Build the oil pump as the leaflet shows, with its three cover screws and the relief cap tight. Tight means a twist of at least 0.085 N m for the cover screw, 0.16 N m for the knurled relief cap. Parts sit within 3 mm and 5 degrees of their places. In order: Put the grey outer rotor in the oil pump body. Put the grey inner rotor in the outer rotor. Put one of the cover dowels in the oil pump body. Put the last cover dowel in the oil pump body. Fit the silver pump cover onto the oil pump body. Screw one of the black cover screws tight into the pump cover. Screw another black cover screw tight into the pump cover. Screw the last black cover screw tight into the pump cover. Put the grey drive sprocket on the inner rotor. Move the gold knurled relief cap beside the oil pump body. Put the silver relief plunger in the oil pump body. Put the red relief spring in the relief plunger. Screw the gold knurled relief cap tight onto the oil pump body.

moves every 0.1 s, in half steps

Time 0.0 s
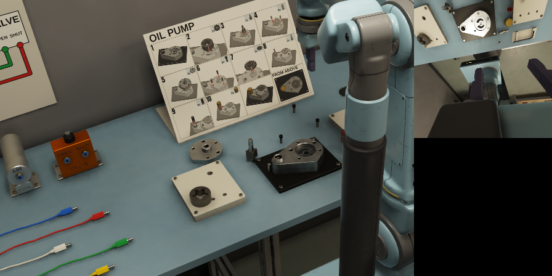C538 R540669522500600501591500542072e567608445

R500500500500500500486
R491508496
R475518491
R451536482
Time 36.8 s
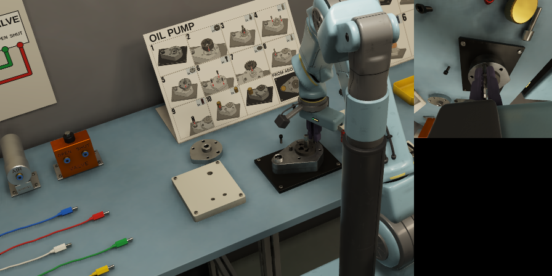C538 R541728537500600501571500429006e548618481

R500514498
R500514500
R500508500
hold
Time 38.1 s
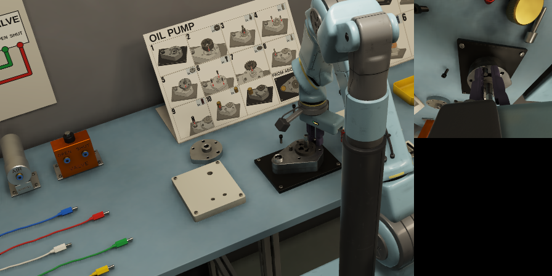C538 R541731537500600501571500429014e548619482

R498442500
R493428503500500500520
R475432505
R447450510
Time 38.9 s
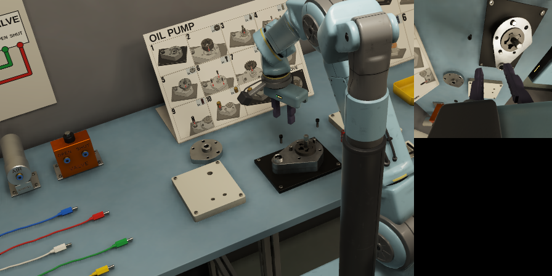C538 R521712540500600501571500429034e542618476

R382502519
R384502520500500500500
R384500520
R382502519
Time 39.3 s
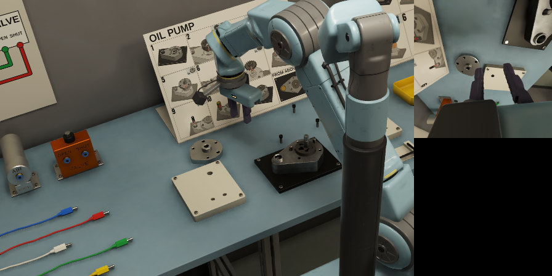C538 R492712546501600500571500429034e528626482

R388512518e443548531
R401526517
R440548513
R477562504
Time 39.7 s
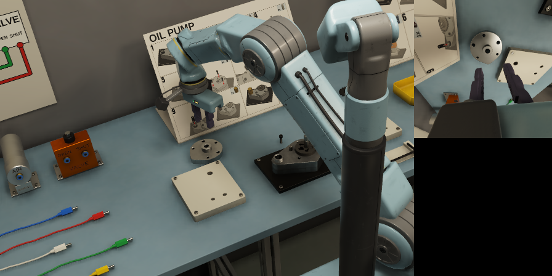C538 R471718549501600500571500429034e516637488

R498566502
R500564500
R500550500
R502532500
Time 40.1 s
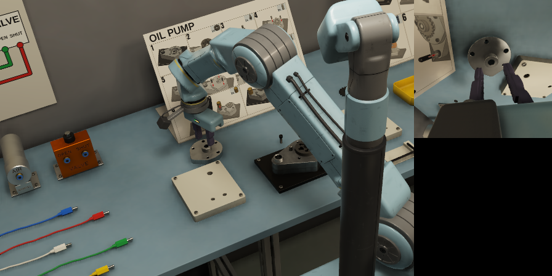C538 R471731550500600501571500429034e513641491

R502514500
hold
R500500500
hold
hold
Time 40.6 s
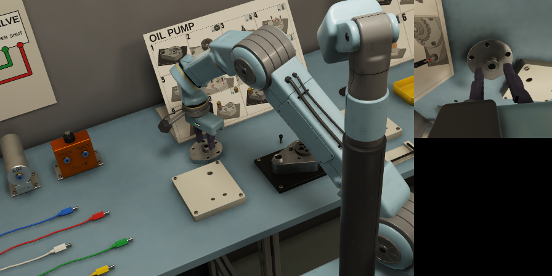C538 R471733550500600501571500429034e512642492

R502510500
R502518500
R502520498
R503516496
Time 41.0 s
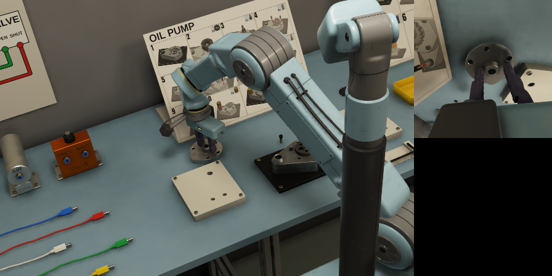C538 R471737549500600501571500429034e512643493

hold
R500502500
R500500500
R500500500500500500466
hold
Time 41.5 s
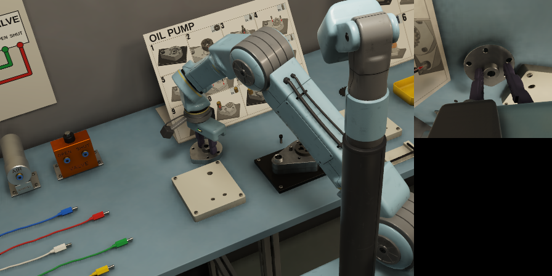C538 R472737549500600501571500429032e512643493

hold
hold
hold
hold
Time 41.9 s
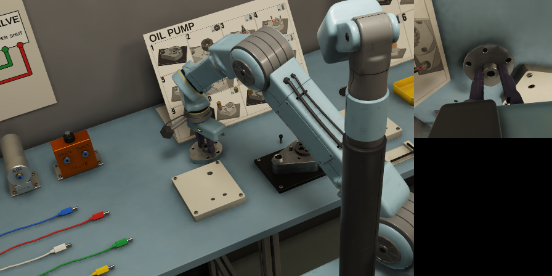C538 R472737549500600501571500429025e512643493

hold
hold
R500482500
R500460500
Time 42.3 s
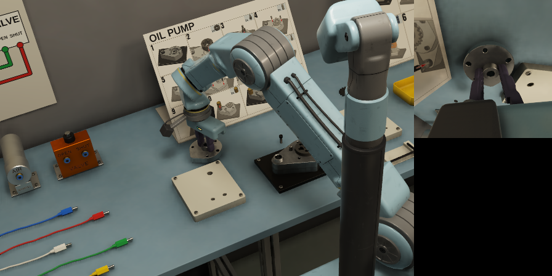C538 R472735549500600501571500429025e512643492

R500436500
R500420500
R500412500
R504416499500496500500
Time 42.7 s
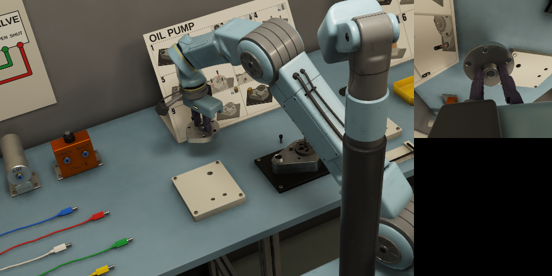C538 R472720549500600501571500429025e516637488

R526430493500484500500
R552446486500472500500
R576470476500458500500
R594490468500444500500
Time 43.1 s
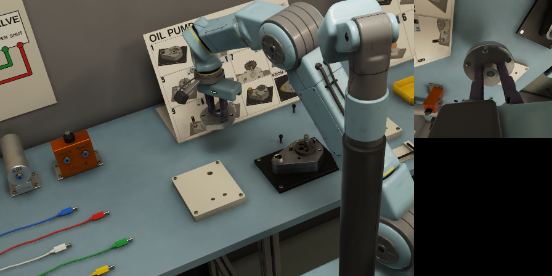C538 R482708546500600501584501446025e526628483

R607498466500438500500
R613498465498436498500
R613498463498436498500
R613498465500436500500
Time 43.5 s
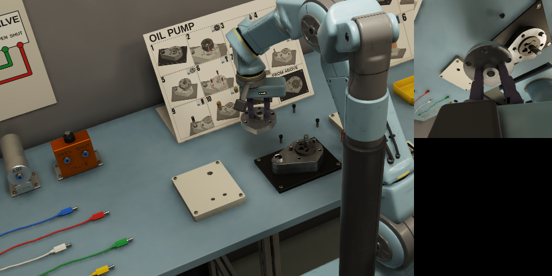C538 R510708537500600501600500498025e543618476

R611498465500436500500
R604502468500440498500
R585514474500450498500
R563526480500464500500
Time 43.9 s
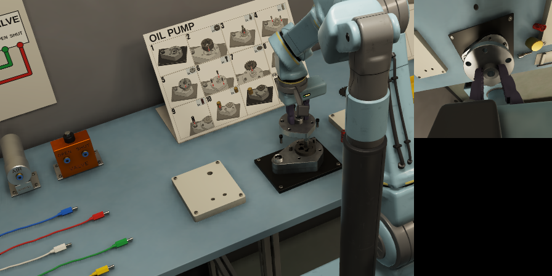C538 R529710531500600501593500536025e555613469

R533530488500480500500
R513526496
R502516500
hold
